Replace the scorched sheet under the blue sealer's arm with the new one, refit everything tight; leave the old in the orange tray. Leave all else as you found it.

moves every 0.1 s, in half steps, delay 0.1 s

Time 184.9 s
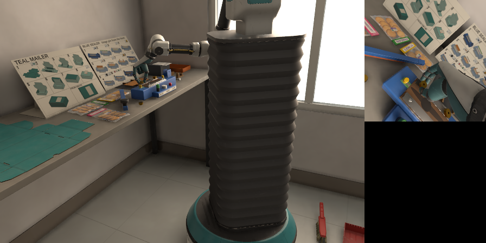C523 R440605647501600501400501506015t515532624i524563625m506562625r490541558l479540553e544560643

R500496498498400500500t500502499i499498499m500499499l500501500
R500496498498404500500t501502499r500500502l500500502
R500496500498404500500t501504499r500500503
R500494498498402500500t502508498i500496499m500496499r500500502
R500494498498400500500t502514496i499493498m500494497r500501500
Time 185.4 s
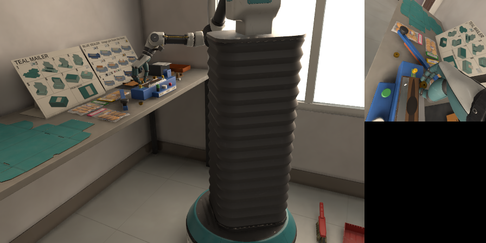C523 R440605647500600501429501430016t514531624i523562625m506562625r490541560l478540554e534550656

R498494498498396500500t502518494i499491497m500491496r500501498l500501498
R498496498498394500500t501511497i499495499m500495498l500501499
R500496498498396500500t500502500i500499500m500499500r500499500l501500500
R500494496500402498500t500497500i500502500m500502500r500499501l500499501
R502494496500434498500i500502500m500503500
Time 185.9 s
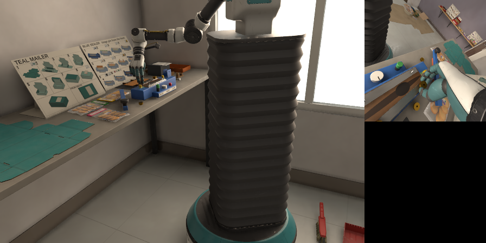C523 R439605648499600500509500400016t515531624i524562625m506562625r490541559l479540554e507542645

Rr500500501
hold
R504494498502500500500i500501500
Rt499501500
hold
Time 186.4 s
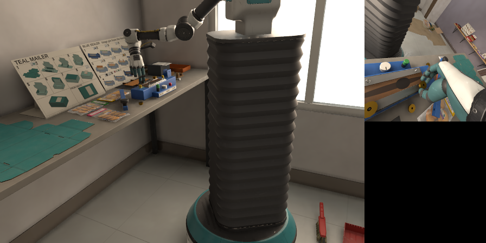C523 R440605647500600500522500402021t515529624i524564625m506565625r490541560l478540554e502539642

hold
R500498500500538500500t500496500i500504500m500503500
R502498500500576500500
R508498501500600500500t500496500i500503500
R506494499500606502500t501498500m500502500r500500502l501500502
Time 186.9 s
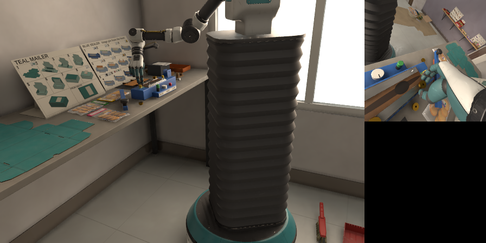C523 R439605648501600501481501402027t514525624i524568625m506567625r490541560l478540554e516545650

R504494496500606502500i500501500r500499504l501499504
R503496494498602502500r500499505
R501496494498600502500r500499503l500499503
R500496496500598502500r500500502
R500496496500598502500m500501500l500500501
